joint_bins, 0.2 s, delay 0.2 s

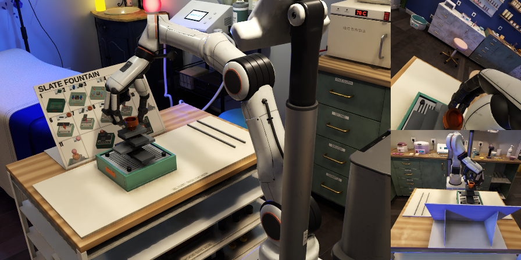R joints 6 19 69 2 108 -119, 621 71 190, -2 0 -100, 20 98 -1, 37, tips 21 36 176, 34 93 178, 9 95 177, -14 58 83, -30 57 75. Torso joints 350. Base. Camera -448 727 740, 68 -59 -43, -67 -74 -5

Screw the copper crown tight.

122 108 153 127 82 198 41 128 128 128 128 127 128 128 128 128 128 129 128 128 128 127 128 128 128 128
